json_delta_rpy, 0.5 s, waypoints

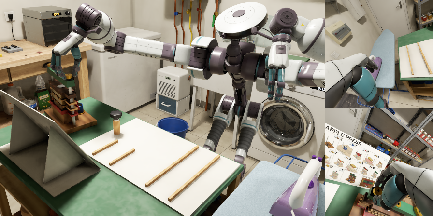R 775 -516 269, -1 -1 -100, 89 -45 0, 26, tips 22 35 153, 34 82 155, 9 81 155. L 513 251 286, 0 0 -100, -94 -34 0, 119, tips 21 14 152, 30 -130 154, 6 -130 154. Camera 1583 394 684, -78 -44 -44, -50 87 3

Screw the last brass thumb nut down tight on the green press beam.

{"right": {"position": {"x": 1.1, "y": -1.0, "z": -0.2}, "rotation": {"roll": 0.8, "pitch": -0.1, "yaw": 55.5}, "grip": 0.29, "thumb": {"thumb_x": 0.0, "thumb_y": -3.0, "thumb_z": 0.0}, "index": {"index_x": 0.1, "index_y": 3.2, "index_z": -0.6}, "middle": {"middle_x": 0.0, "middle_y": 5.2, "middle_z": 0.0}}, "left": {"position": {"x": 1.0, "y": 0.8, "z": -0.3}}}
